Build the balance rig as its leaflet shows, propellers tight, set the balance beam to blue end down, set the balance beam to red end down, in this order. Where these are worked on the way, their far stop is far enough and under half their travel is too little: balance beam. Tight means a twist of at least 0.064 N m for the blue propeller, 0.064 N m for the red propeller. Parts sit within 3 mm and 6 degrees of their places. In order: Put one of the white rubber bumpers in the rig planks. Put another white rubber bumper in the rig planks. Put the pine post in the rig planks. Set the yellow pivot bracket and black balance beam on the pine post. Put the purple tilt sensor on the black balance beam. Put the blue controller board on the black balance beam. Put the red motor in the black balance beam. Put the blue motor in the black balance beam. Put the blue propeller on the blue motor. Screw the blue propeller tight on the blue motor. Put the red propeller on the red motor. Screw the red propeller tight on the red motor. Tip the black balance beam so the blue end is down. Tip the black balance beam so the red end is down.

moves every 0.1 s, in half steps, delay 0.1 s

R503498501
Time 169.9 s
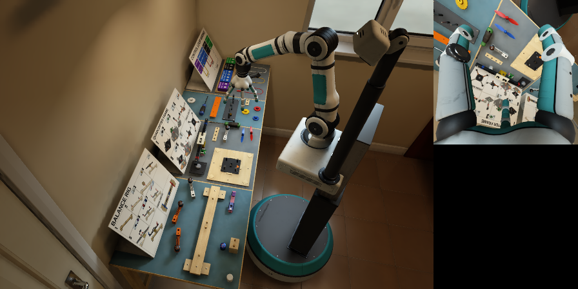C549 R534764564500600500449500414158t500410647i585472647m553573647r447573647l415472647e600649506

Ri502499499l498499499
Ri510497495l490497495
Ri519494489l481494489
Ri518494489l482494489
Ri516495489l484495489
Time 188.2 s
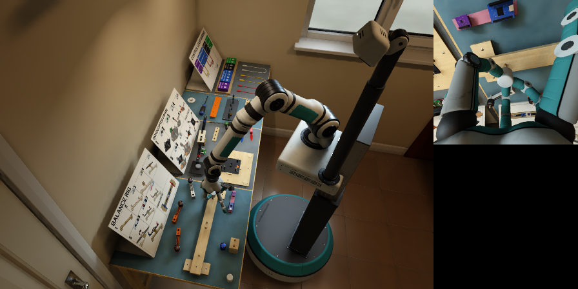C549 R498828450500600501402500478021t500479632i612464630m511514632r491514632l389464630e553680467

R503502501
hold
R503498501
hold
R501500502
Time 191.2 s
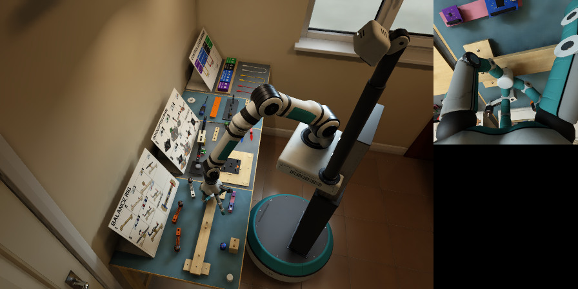C549 R497834451500600500402500478020t500480630i612464630m511514631r490513631l389464630e549685467

R507512501
R507508501
R507504501
R507500501
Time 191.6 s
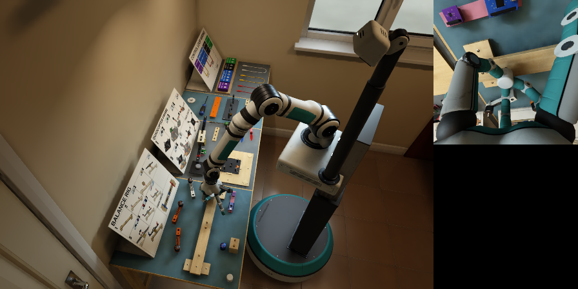C549 R497834451500600500402500478020t500480630i612464630m510514632r490513631l389464630e550685467

R506498499
R508496498
R508494498
R506494499
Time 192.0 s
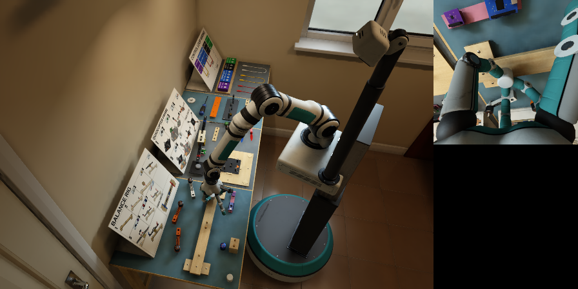C549 R498834451500600500402500478020t500480631i612464630m510514632r490513632l389464630e550685467

R504494500
hold
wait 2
R502500499
hold
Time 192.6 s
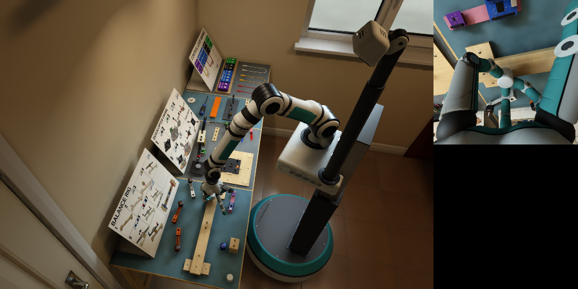C549 R498833451500600500402500478020t500480631i612464630m511514632r490513632l389464630e551684467

R500502500
R500504500
R501504502
R503504501
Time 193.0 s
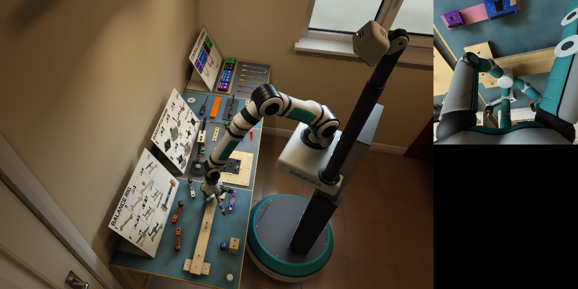C549 R498834450500600500402500478020t500480631i612464630m511514632r490513632l389464630e550685466

R502504499
R500504500
hold
R501500502
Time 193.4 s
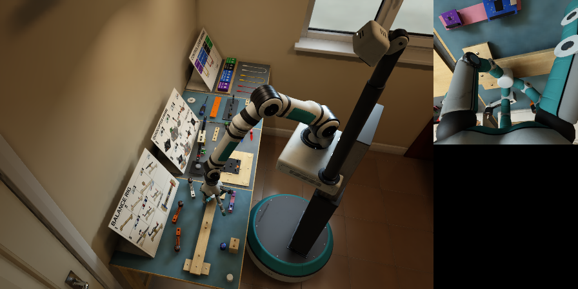C549 R498835450500600500402500478020t500480631i612464630m511514632r490513632l389464630e550686466

hold
hold
R500500500
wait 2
R501500502
R501502502
R501504502
R502504499
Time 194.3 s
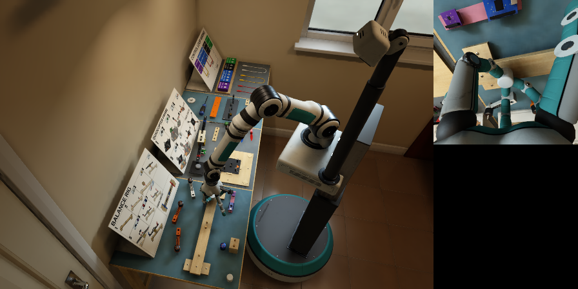C549 R498835450500600500402500478020t500480631i612464630m511514632r490513632l389464630e549686466

R503506501
R503506501
R503508501
R503512501
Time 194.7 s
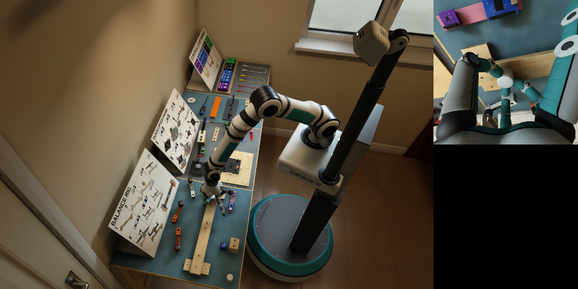C549 R498836450500600500402500478020t500479631i612464630m511514632r490513632l389464630e549687466

R503514501
R503518501
hold
R503518501
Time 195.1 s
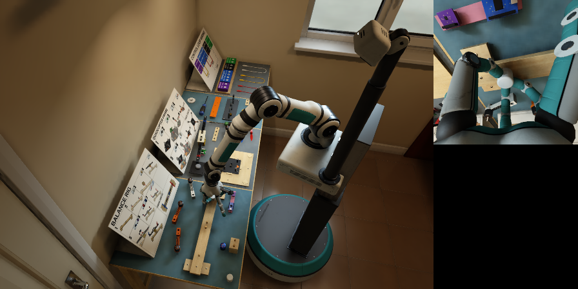C549 R498837450499600500402499478020t500479630i612464630m511513631r490513631l389464630e549687466

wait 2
R503516501
R503514501
R503512501
R503508501
R503504501
R504500503
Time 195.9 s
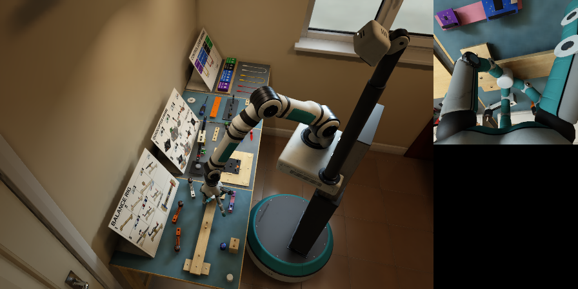C549 R498837450500600500402500478020t500479630i612464630m511513631r490513631l389464630e549687466

R503498501
R501496502
hold
R503496501
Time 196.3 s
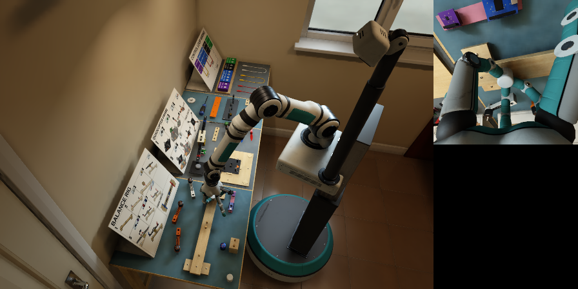C549 R498836450500600500402500478020t500479631i612464630m511513632r490513632l389464630e549686466

hold
hold
Rt500513491m493489491r506490492
Rt500505497m497496497r502496497
Rt500499500m500500501r500500501l500499500
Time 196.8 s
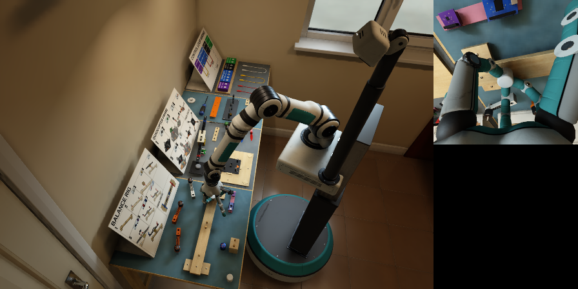C549 R498836450500600500402500478021t500479631i612464630m511513632r490513632l389464630e549686466

Rm500501500r500501500l501500500
Rm500501500r499501500l500501500
R503498501t500500499m500501499r499501499l500501500
Rt500498499m502502499r498502499
Rt500493500m505507499r495507500l498499499
Rt500490500i501500500m506509499r494509500l497499499
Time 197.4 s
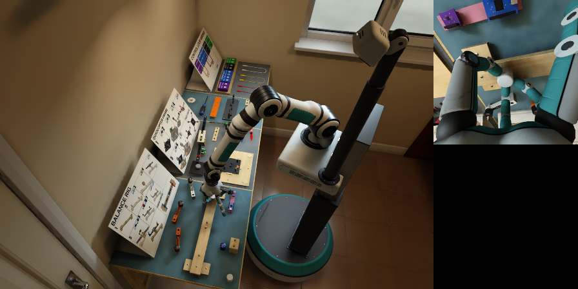C549 R498836450500600500402500478026t500476632i612464630m512516633r489515632l390465631e549686466

Rt500494501m504507501l498499499
Rt500499501i501500500
Rt500502501
Rt500502500l497499497
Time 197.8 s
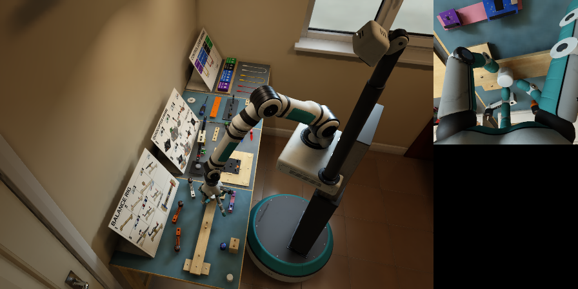C549 R498836450500600500402500478044t500468632i613463629m517524633r483523632l389464630e549686466

Ri501500499l496499496
Rl496499496
R503496501l497499497
R503482501i502499498l496499496
R502468499l496499496
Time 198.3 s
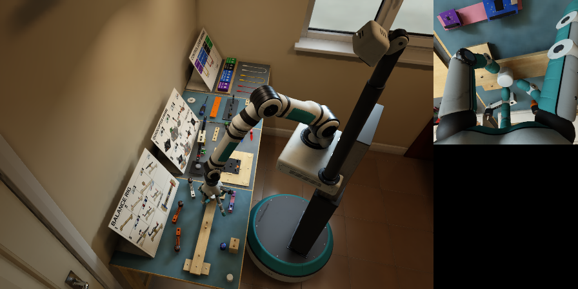C549 R498835450500600500402500478043t500470633i611464631m517524633r483524632l390464631e549686466

R504452494500498500500l497499497
R508444485500496500500
R511450461500492500500
R517460435500488500500
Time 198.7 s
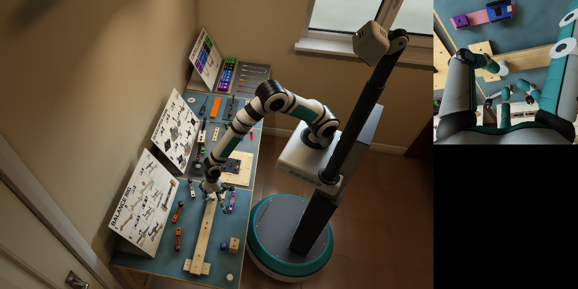C549 R499825448500600500403500476043t500470633i613463629m517524633r483524632l389464631e554680467

R519470423500484500500
R522476419500484500500
R519486418500486500500
R516494418499486498500
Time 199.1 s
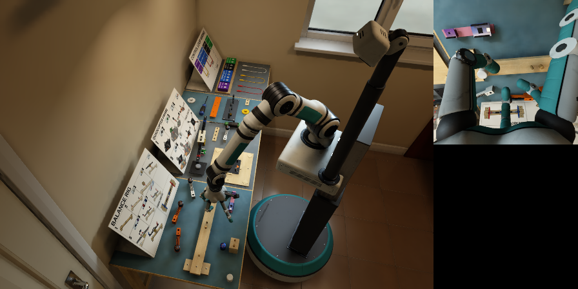C549 R502819430500600501406500465043t500470633i613463629m517524633r483524632l388464630e559677459

R517500419499486498500
R518500421498486501500
R519496418498486501500
R520492416500488500500
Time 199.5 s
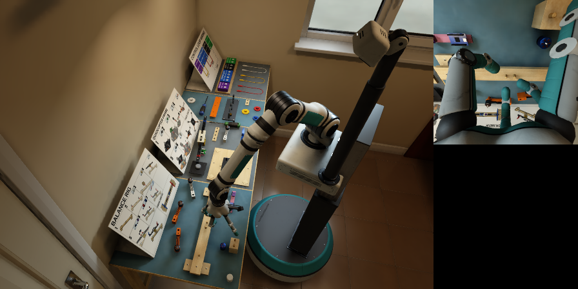C549 R506819412500600501411500455043t500470633i613463629m517524633r483524632l388464630e562679450

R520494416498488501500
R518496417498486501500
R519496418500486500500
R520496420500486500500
